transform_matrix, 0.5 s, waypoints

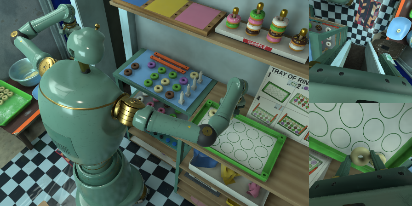R 478 -552 59, -1 0 -100, -68 73 1, 53. L 407 420 169, 0 0 -100, 1 100 0, 110. Base. Camera -355 -700 1105, 51 38 -77, 56 -83 -3
right matrix: -0.732 -0.681 -0.008 0.478 -0.681 0.732 0.000 -0.552 0.005 0.005 -1.000 0.059; gripper: 0.053
left matrix: -1.000 0.007 0.001 0.407 0.007 1.000 -0.003 0.420 -0.001 -0.003 -1.000 0.169; gripper: 0.110
base: 0.000 0.000 0.000

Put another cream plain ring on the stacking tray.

right matrix: -0.732 -0.681 -0.002 0.477 -0.681 0.732 -0.001 -0.552 0.003 0.001 -1.000 0.025; gripper: 0.047
